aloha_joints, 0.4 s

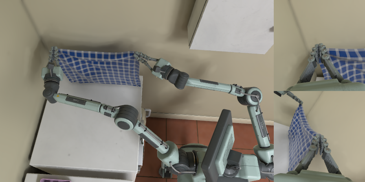R joints 118 -17 -80 69 -131 39 36, 523 437 1213, 57 82 -10, 75 -47 47, 2. L joints 152 42 108 47 107 68 86, 518 839 1213, 99 17 0, 17 -99 0, 2. Torso joints 248. Camera -124 434 2070, 47 0 -88, 6 -100 3
[2.649, 0.742, 1.881, 0.818, 1.874, 1.185, 1.492, 0.01, 2.063, -0.290, -1.388, 1.200, -2.292, 0.678, 0.636, 0.01, 0.248]

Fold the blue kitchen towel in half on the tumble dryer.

[2.706, 0.769, 1.738, 0.918, 1.759, 1.336, 1.452, 0.01, 2.036, -0.270, -1.410, 1.409, -2.282, 0.760, 0.711, 0.00, 0.248]
